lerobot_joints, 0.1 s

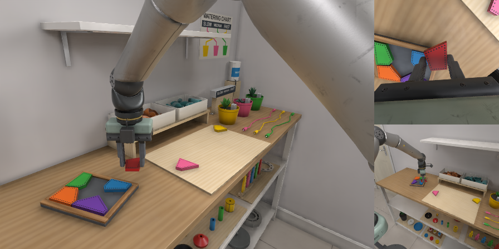R joints -12 41 -20 90 16 53 35, 613 -26 83, 0 0 -100, -76 -65 0, 42. Torso joints 500. Base. Camera 178 301 401, 57 -74 -36, -79 -62 3
{"j1.pos": -11.5, "j2.pos": 40.6, "j3.pos": -20.5, "j4.pos": 89.6, "j5.pos": 16.4, "j6.pos": 52.7, "j7.pos": 35.2, "grip.pos": 38, "t1.pos": 500.2, "forward.pos": 0.0, "left.pos": 0.0, "turn_left.pos": 0.0}

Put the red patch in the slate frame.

{"j1.pos": -10.5, "j2.pos": 41.8, "j3.pos": -18.1, "j4.pos": 87.0, "j5.pos": 14.7, "j6.pos": 53.6, "j7.pos": 28.6, "grip.pos": 36, "t1.pos": 500.2, "forward.pos": 0.0, "left.pos": 0.0, "turn_left.pos": 0.0}
